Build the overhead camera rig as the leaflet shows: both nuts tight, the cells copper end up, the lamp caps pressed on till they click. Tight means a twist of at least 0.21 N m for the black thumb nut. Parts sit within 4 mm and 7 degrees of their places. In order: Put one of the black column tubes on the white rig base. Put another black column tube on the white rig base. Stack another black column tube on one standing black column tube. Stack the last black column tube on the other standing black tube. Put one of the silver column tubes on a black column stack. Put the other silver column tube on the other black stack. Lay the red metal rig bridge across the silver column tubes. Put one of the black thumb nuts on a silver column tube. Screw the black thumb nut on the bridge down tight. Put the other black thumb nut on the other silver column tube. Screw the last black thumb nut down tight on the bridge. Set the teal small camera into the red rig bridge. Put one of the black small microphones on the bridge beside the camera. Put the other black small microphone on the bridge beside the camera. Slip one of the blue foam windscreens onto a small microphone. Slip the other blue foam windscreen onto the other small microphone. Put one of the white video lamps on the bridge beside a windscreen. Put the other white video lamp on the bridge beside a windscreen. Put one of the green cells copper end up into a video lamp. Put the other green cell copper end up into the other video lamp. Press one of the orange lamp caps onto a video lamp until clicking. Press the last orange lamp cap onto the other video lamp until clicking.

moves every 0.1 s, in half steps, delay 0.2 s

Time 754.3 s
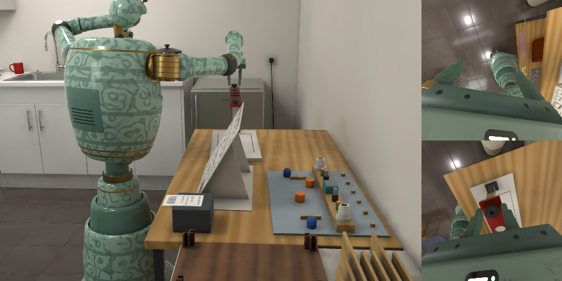C516 R529585787500600499599500488040e515550719 L389559810500600500584500446110e319514796

R500498500500500500460
hold
hold
hold
hold
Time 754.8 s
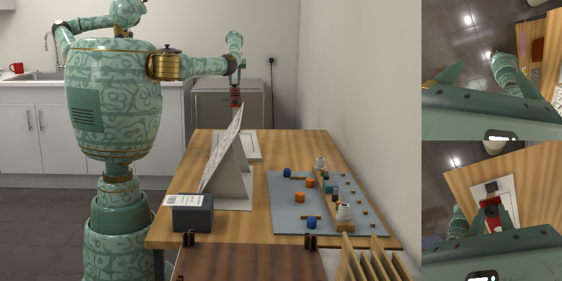C516 R529585787500600499599500489028e515550720 L389559810500600500584500446110e319514796

R500504500
R500508500
R500510498
R500510498500508500500
R500510498500544500500
R500510500500584500500
R502510498500602502500
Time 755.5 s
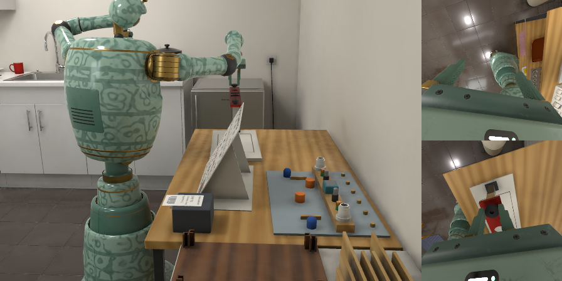C516 R529585787501600499597499476028e516550719 L388559810500600500584500446110e319514796

R502510498500606502500
R500510498500606502500
R500510500500608500500
R500510500500608500500
R500510500500608502500
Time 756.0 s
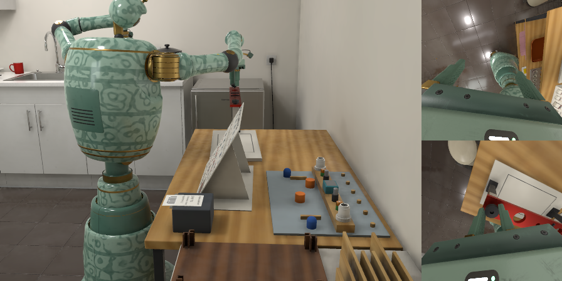C516 R529585787501600499545499411028e517546718 L388559810500600500584500446110e319514796

R500512500502608502500
R500512500502608500500
R500512500500606500500
R502512500500606502500
R502512500500608502500
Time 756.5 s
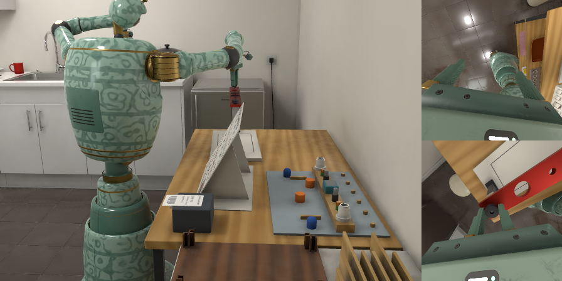C516 R529585786501600499442500418028e518541717 L388558810500600500584500446110e319514796

R500512500500608500500
R500512500500608500500
R502512500500608500500e502482492
R502512500500608500500e501480496
R502512500500608500500
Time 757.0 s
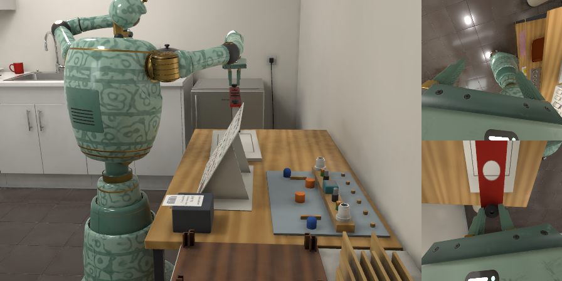C516 R529585787500600500400500493028e518538716 L388559810500600500584500446110e319514796

R502512500500606502500
R504512499500606502500
R502512498500608500500
R502512500500608500500
R502512500500608502500
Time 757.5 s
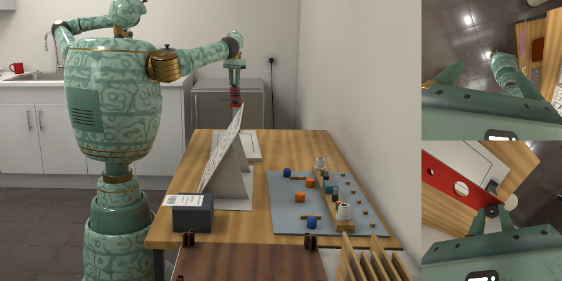C516 R529585787500600500438500578028e517532716 L388558810500600500584500446110e319514796

R502512498500608502500
R502512498500608500500
R502512498500608500500e495482503
R502512500500606502500e491478506
R504512499500600502500e494484501
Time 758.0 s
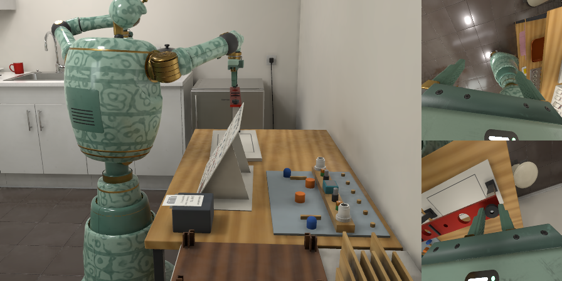C516 R529585787500600500531500595028e516528716 L388559810500600500584500446110e319514796

R504512499500564500500
R502512498
hold
R502512498500502500500
hold
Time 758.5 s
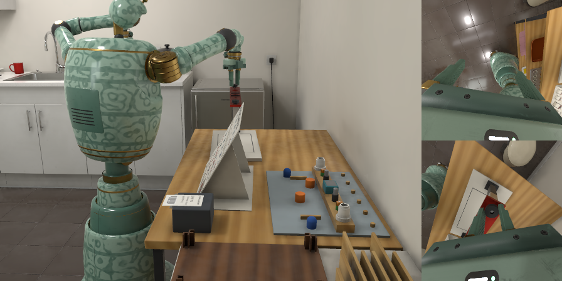C516 R529585787500600500577500563028e514524716 L388559810500600500584500446110e319514796

hold
R502506498
R502500498500500500514
R502498498500500500511
hold
hold
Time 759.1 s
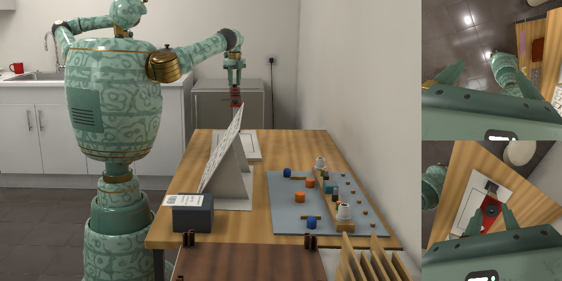C516 R529585787500600500578500563039e515523716 L389559810500600500584500446110e319514796

hold
R500502498
R500504498500494500500
R500502498500456500500
R500500500500416500500
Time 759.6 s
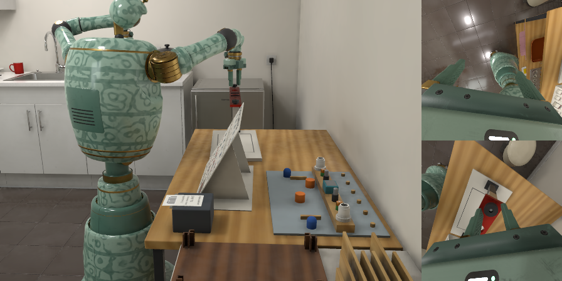C516 R529585787500600500578500563039e515523716 L389559810500600500584500446110e319514796

R500500500500398500500
R500500500500396498500
R500500498500396498500
R498500498500394500500e504514499
R498500500500394500500
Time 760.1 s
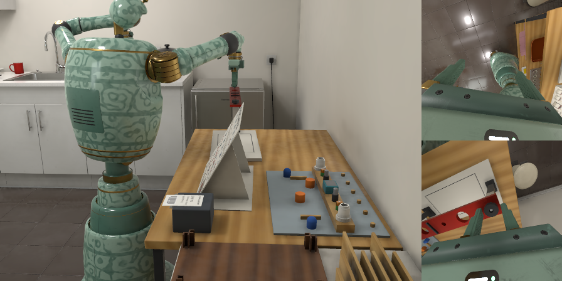C516 R529585787501600500500500600039e517529715 L389559810500600500584500446110e319514796

R500498500500394500500
R500500500500394500500
R500500500500394500500
R498500498500396500500
R498498500500396500500
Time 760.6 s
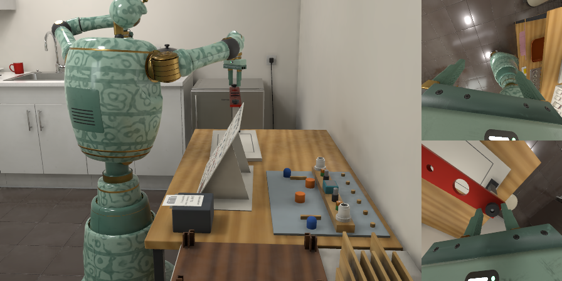C516 R529585787500600500416500555039e518534716 L389559810500600500584500446110e319514796

R498498500500394500500
R500500500500394498500
R500500500502394498500e503512497
R500500498500396500500
R498498498500394500500
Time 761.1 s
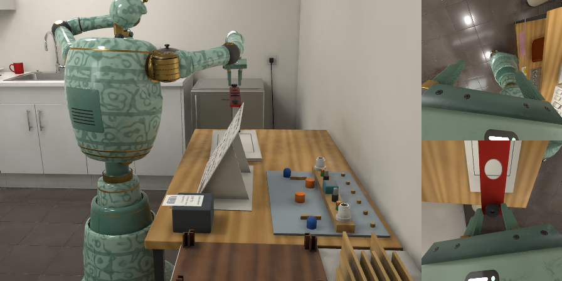C516 R529585787500600500404500471039e518538716 L389559810500600500584500446110e319514796

R498500500500394500500
R500500500500394498500
R500500500500396498500
R498498500502394500500
R498500500500394500500
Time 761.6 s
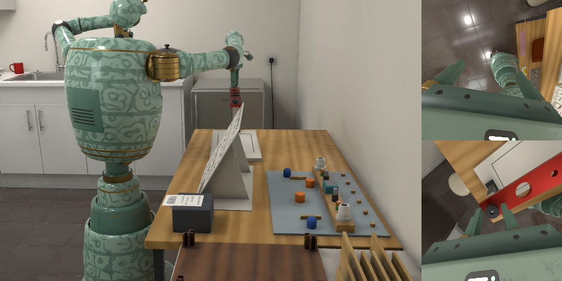C516 R529585787500600499480500402039e518543717 L389559810500600500584500446110e319514796

R500500500500396498500
R500500500500394498500
R500498498500394500500
R500498498500394500500
R500498500502396500500
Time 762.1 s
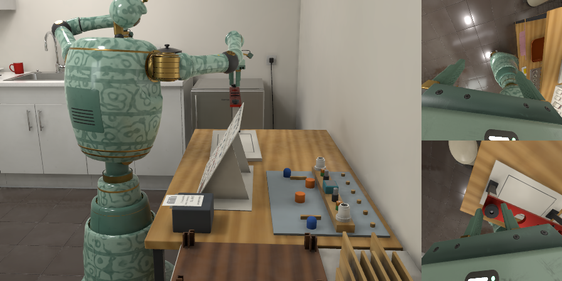C516 R529585787500600500564499423039e517547718 L389559810500600500584500446110e319514796

R498500500500402500500
R498500500500438498500
hold
hold
R500498498
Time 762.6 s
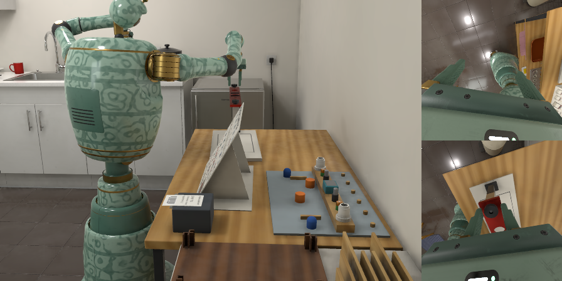C516 R529585787500600500599500488039e515551719 L389559810500600500584500446110e319514796

R500498498500500500460
hold
hold
hold
R500500500
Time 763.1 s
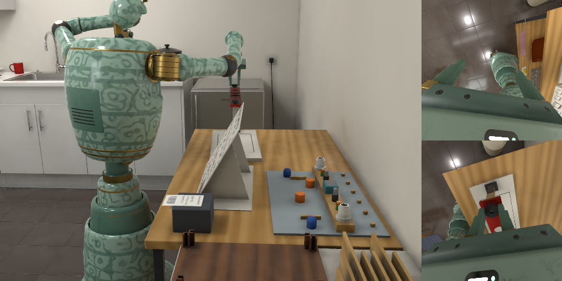C516 R529585787500600500599500488028e515551719 L389559810500600500584500446110e319514796

R500504500
R500510500
hold
R500510500500508500500
R500512500500544502500
R500512498500582502500
R500512498500602502500
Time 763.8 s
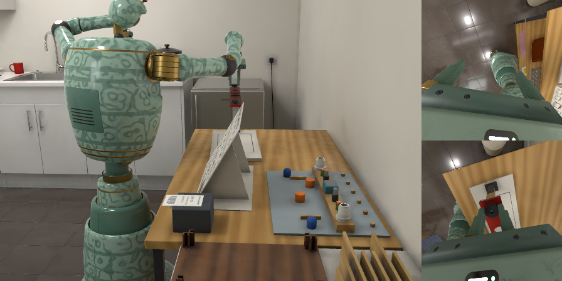C516 R529585787501600500599499486028e515551719 L388559810500600500584500446110e319514796

R502512498500606502500
R502512500500608502500
R500512500500606502500
R500512500500606502500
R500512500500608502500
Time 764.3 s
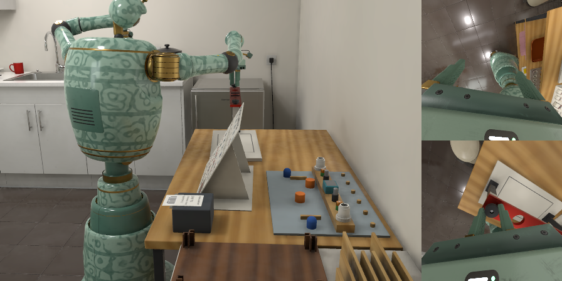C516 R529585787501600499545499411028e517546718 L388559810500600500584500446110e319514796

R502512500500608500500
R502512498500608500500
R502512498500606500500
R502512500500606500500
R502512500500606500500
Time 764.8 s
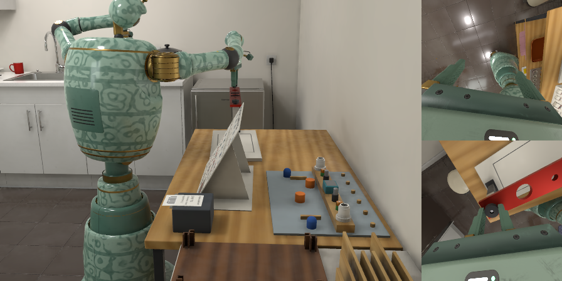C516 R529585787500600499460500409028e518543717 L388559810500600500584500446110e319514796

R502512500500606500500
R502512500500608500500
R502512498500606500500
R502512498500608500500e504482493
R502512500500608500500e501480496
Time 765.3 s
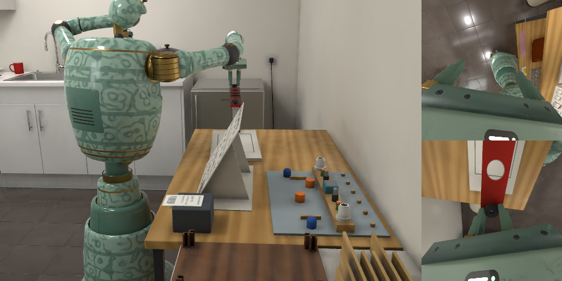C516 R529585787500600499402500482028e518538716 L388559810500600500584500446110e319514796

R502512500500606500500
R502512498500606500500
R502512498500606500500
R502512498500608502500
R502514498500608502500
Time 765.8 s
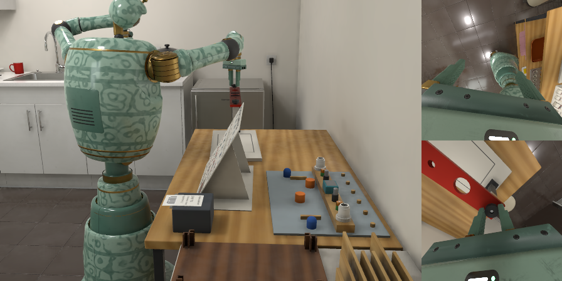C516 R529585787500600500430500571028e518533715 L388558810500600500584500446110e319514796

R502514498500608500500
R502514500498606500500
R502514500498606500500
R502514498500606500500e496482501
R502514498500600500500e494480499
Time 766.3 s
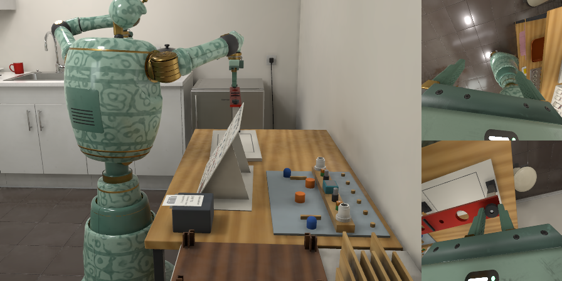C516 R529585787500600500520500598028e516529716 L388558810500600500584500446110e319514796

R504514499500564500500
hold
R502514498500504500500
hold
R502512498
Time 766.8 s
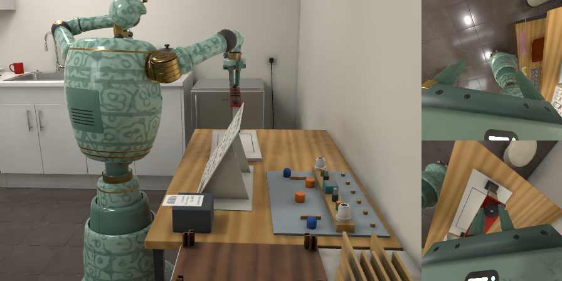C516 R529585787500600500576500565028e515525716 L388559810500600500584500446110e319514796

R502506498
R502498498500500500514
R502498498500500500512
hold
R498498500
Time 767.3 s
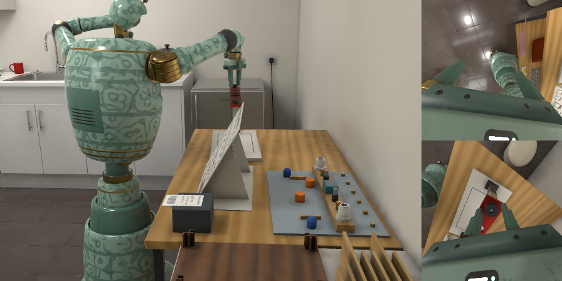C516 R529585787500600500577500564040e515524716 L389559810500600500584500446110e319514796

R498498500500494500500
R500500500500458500500
R500500500500418500500
R500500498500398498500
R498500498500396498500
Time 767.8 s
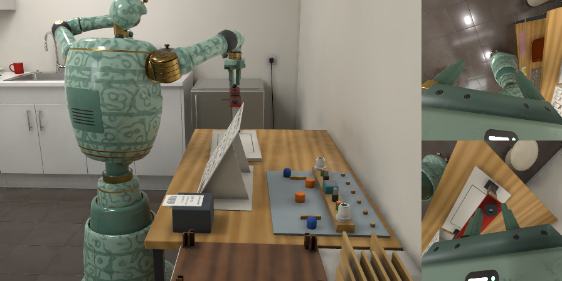C516 R529585787500600500561500579040e515525716 L389559810500600500584500446110e319514796

R498500500500396500500
R500500500500396500500
R500500500500394500500
R498500498500394500500e504516501
R500500498500396500500
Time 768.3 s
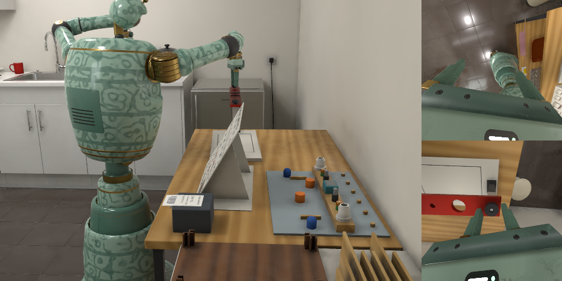C516 R529585787500600500470500595040e517531715 L389559810500600500584500446110e319514796

R500500500500396500500
R500498500500396500500
R498500500500394498500
R498500498500394498500
R500500498500396500500e500512500
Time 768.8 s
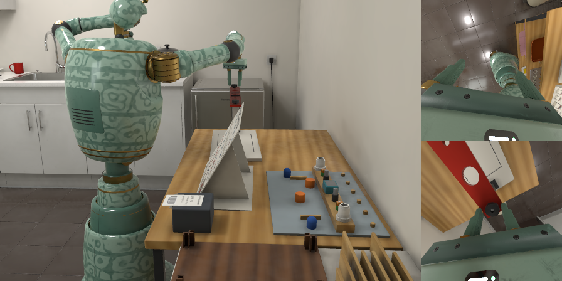C516 R529585787500600500402500518040e518537716 L389559810500600500584500446110e319514796

R500498500500396500500
R498500500500396500500
R498500500500394500500
R500500500500394498500
R500498500502396498500
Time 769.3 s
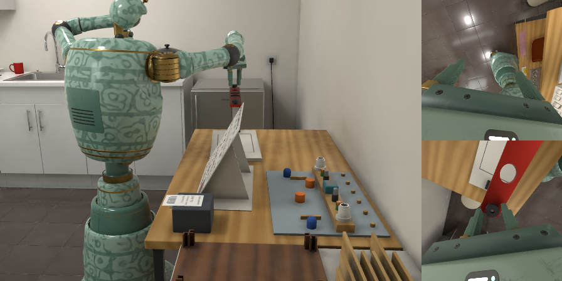C516 R529585787500600499430499429040e518541717 L389559810500600500584500446110e319514796

R498500500502396500500
R500500498500394500500
R500500500500394498500
R498498500500396498500
R498498500500396498500
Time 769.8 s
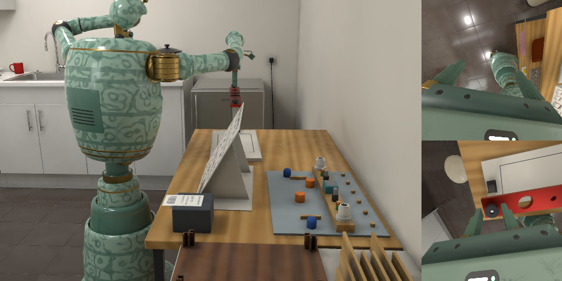C516 R529585787500600500519500402040e517546718 L389559810500600500584500446110e319514796

R500500498500396500500
R500500498500394500500
R500500500500394498500
R500498500500402498500
R500498500500440500500
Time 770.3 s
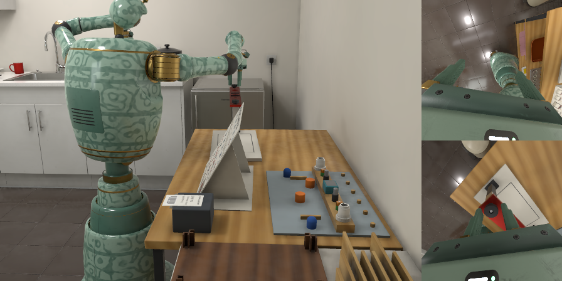C516 R529585787500600500592500461040e516551719 L389559810500600500584500446110e319514796

R498500500500478500500
hold
R500498498
R500498498
hold
R498500500500500500460
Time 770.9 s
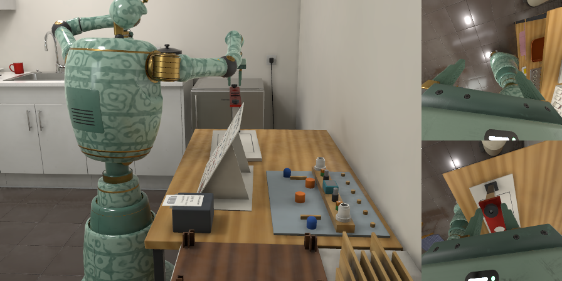C516 R529585787500600500599500487040e515552720 L389559810500600500584500446110e319514796

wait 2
R500498498
R500502498
R500508498
R500510498
hold
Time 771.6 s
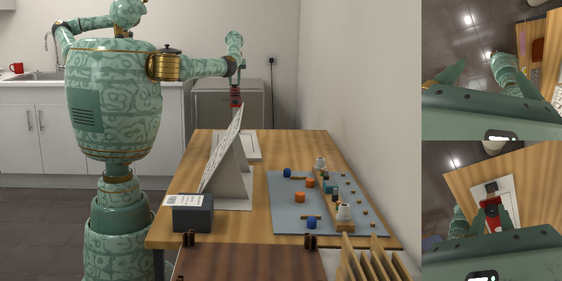C516 R529585787500600500599500487028e515552720 L388559810500600500584500446110e319514796

R502510500500524502500
R502510500500566502500
R500510498500598500500
R500510498500610500500
R500512498500610502500
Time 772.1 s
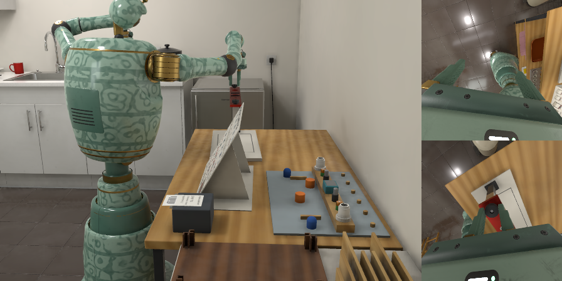C516 R529585787501600500586499449028e516550719 L388559810500600500584500446110e319514796

R500512498500610502500
R500512500500610502500
R500512500500610502500
R500512500500610502500
R502512500502610502500
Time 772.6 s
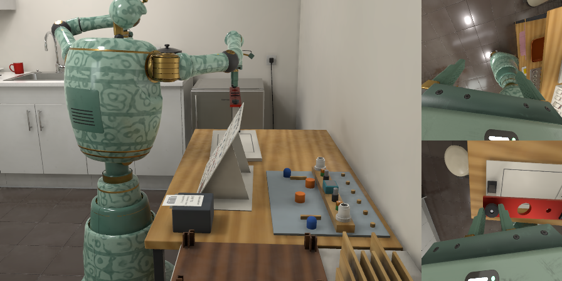C516 R529585787501600499502499400028e517545718 L388559810500600500584500446110e319514796

R502512500502610502500
R500512500500610502500
R500512500500612500500
R502512500500612500500
R502512500500610500500
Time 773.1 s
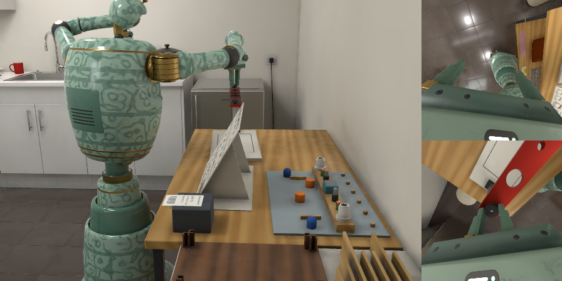C516 R529585787500600500423500437028e518542717 L388559810500600500584500446110e319514796

R502512500500610500500
R502512500500610500500
R502512498500610502500
R502512498500586502500
R502512500500544500500
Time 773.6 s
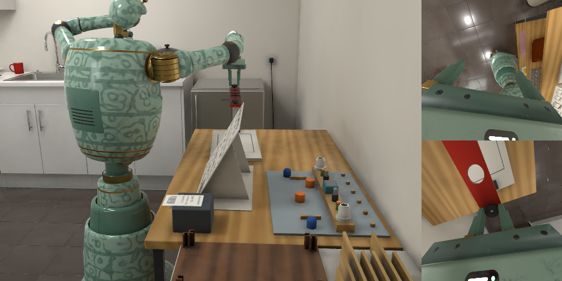C516 R529585787500600500409500541028e518536716 L388559810500600500584500446110e319514796

R502512500
hold
hold
R502512498500530502500
R502512498500560502500e500488500
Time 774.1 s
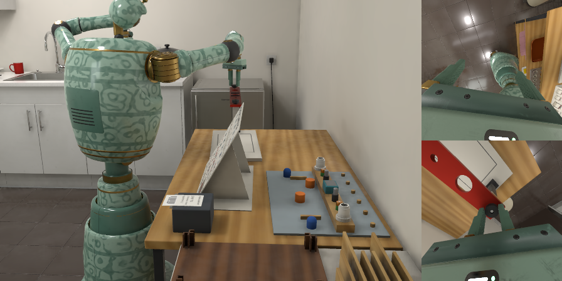C516 R529585787500600500418500557028e518535716 L388559810500600500584500446110e319514796

R502512500500574500500
R502512500498574500500
R502512500500574502500
R502512498500574502500
R502512498500574500500
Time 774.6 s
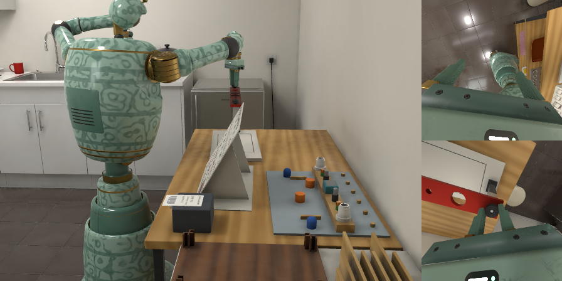C516 R529585787501600500460500592028e517532716 L388559810500600500584500446110e319514796

R502512498500570500500
R502512498500546502500
R502512498
hold
hold
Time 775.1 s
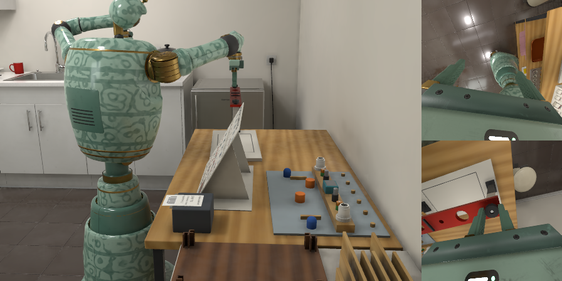C516 R529585787500600500511500599028e517530715 L388559810500600500584500446110e319514796

R500512498498520500500
R500512498498534500500
R502512498500528500500
hold
hold
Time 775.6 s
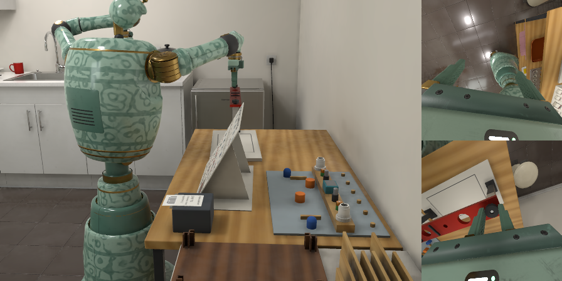C516 R529585787500600500524500597028e517529716 L388559810500600500584500446110e319514796

hold
R500504498
R500498498498504500515
R502496498498504500511
hold
hold
